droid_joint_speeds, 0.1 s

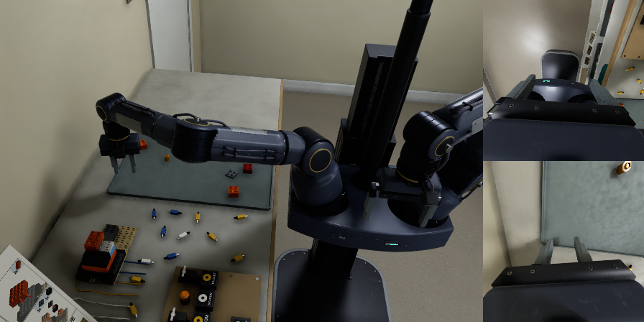R joints 57 54 -83 64 65 83 44, 46 -750 75, 0 1 -100, -25 97 1, 42. L joints -42 20 10 100 -16 77 58, 308 -21 264, 0 0 -100, 0 -100 0, 110. Torso joints 481. Base. Camera 945 -304 906, -77 -7 -64, -12 99 4

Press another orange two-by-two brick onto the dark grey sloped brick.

[0.59, 0.08, 0.06, -0.25, 0.17, 0.10, -0.74, 0.62, 0.00, 0.01, 0.00, 0.02, 0.00, -0.03, 0.00, 0.00, 0.009, 0.000, 0.000, 0.00]
